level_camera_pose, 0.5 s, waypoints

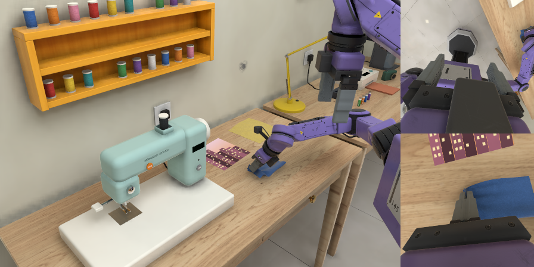R 207 769 1106, -35 87 35, 70 0 71, 3. L 280 311 675, 0 100 0, 2 0 100, 94. Camera 1556, 0 49 87, 100 0 0
R552692527465587535570500571003 L570578419500600500502500600094

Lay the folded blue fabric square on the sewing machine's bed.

R538658510463585538571500570004
